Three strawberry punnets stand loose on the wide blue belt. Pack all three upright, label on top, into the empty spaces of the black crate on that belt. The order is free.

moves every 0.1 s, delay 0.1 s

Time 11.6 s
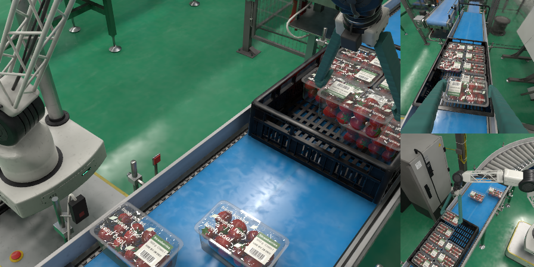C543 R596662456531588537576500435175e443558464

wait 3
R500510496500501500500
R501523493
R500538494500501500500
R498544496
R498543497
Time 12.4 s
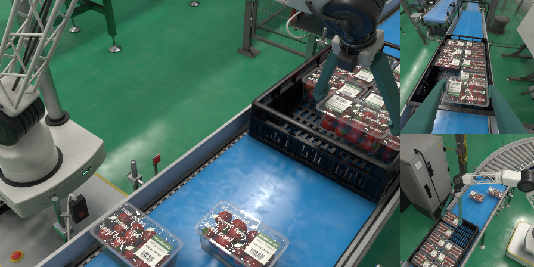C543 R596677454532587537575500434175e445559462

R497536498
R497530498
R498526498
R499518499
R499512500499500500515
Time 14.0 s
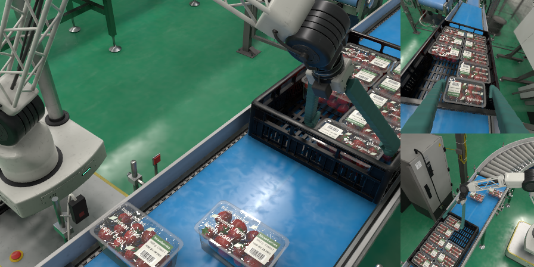C543 R595690453546585525575478437184e433551470

R512493489495500495500
R514499488498500498500
R512499490
R507500493
R504500497
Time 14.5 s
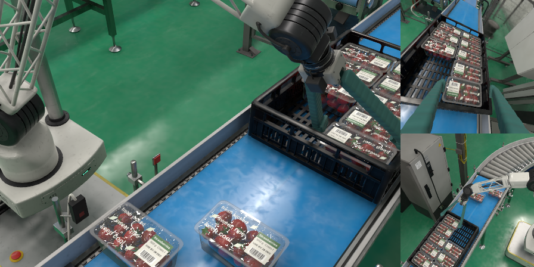C543 R601687448552583519573469439184e434552469

hold
R500500500
hold
hold
R498489502501500502500
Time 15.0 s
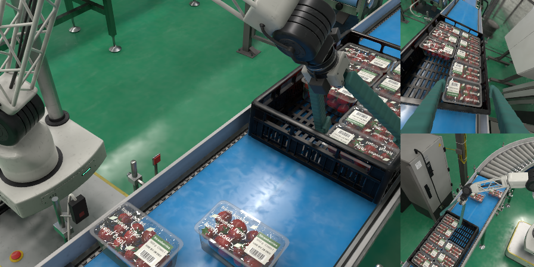C543 R601687448552583519573468439184e434552469

R495477504503501504500
R489465502506502507500
R482462496508504508460
R470471486507508505460
R459483479504511501460
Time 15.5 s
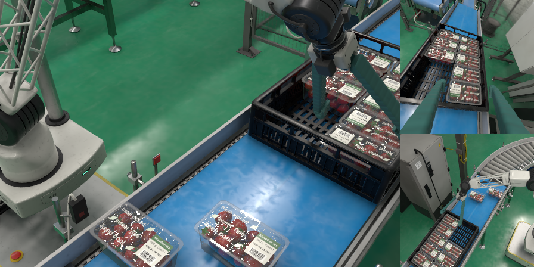C543 R595673447545586524572481433184e430549468

R454490475502513499500
R452494474501513500460
R453496474500513501460
R453496474500513501460
R453497475501514501466
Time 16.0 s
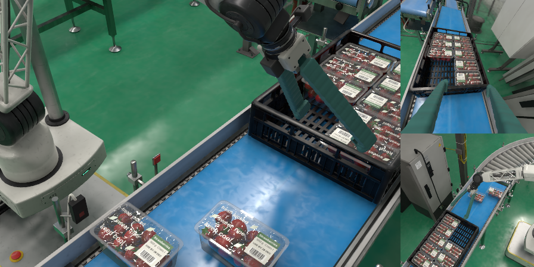C543 R571669434553583516553482417153e404539473

R453498475501515501500
R453500474500515501500
R453502474500515501500
R453503474500516502500
R453504474500516502500
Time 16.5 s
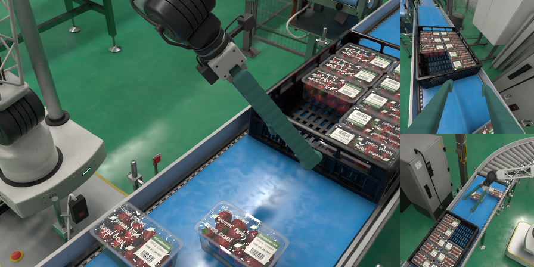C543 R546668420558582504528485405124e382533480

R453504474500516501500
R453505473501517501500
R453505474501517501500
R453505474501517501500
R453505473500517501500
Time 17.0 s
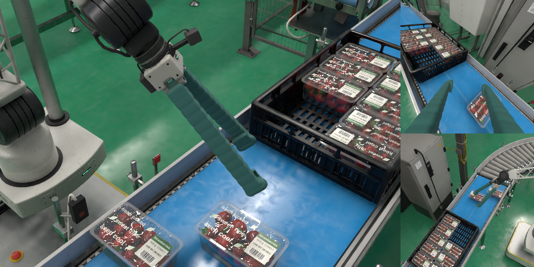C543 R520671406558581489498488401124e366530489

R453505473500517501500
R453505474501516501500
R453505474501517501500
R453506473501517502500
R453505473501517502500
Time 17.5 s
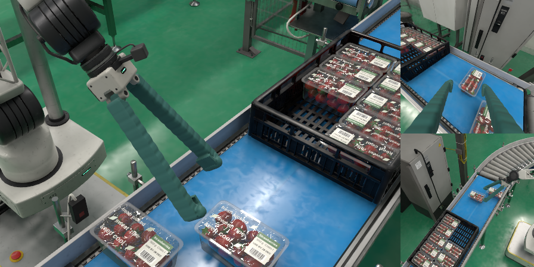C543 R495673392555580475469491405124e355530498

R452506473501517501500
R453505473500517501500
R458505476500515501500
R466503480500513502500
R475504485501510502500
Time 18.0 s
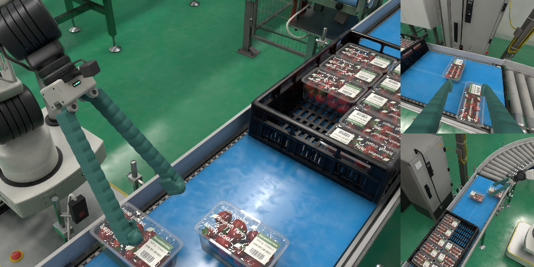C543 R472675378548580463444495417124e349530505

R485503491500506502500
R492501495
hold
R500500499500501501500
hold
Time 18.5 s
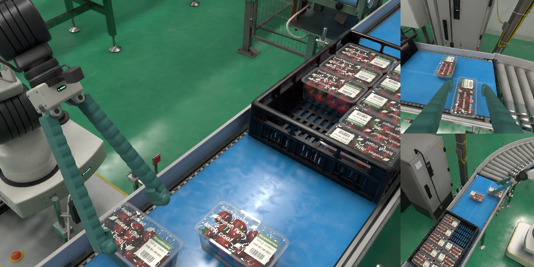C543 R466676375544581460438495421124e349530505

hold
hold
hold
R500501500
hold
hold
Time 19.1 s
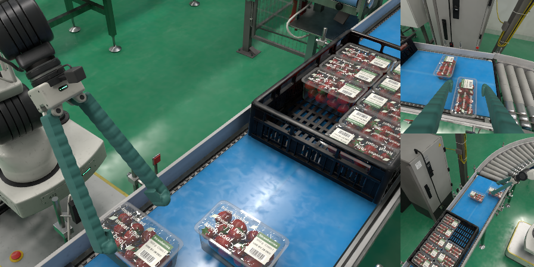C543 R466676375543581460438494422124e349530505

hold
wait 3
R499509501500501500500
R498519502
R499523501500501500500
R498523501500501500500
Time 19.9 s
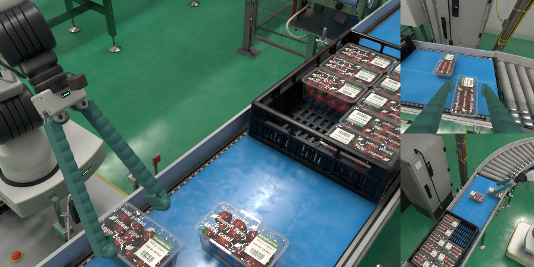C543 R466683376543581460437494422124e351530503

R499517500
R499511500500500500476
R500505500
R501501499
hold
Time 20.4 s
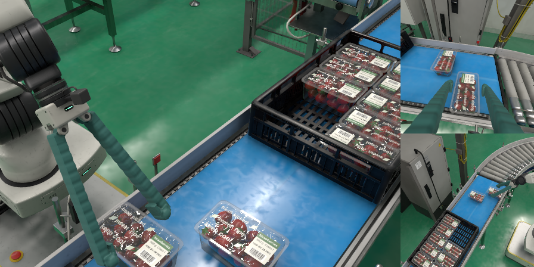C543 R465688375543581459437494423124e353530500

hold
R500500500
hold
hold
hold
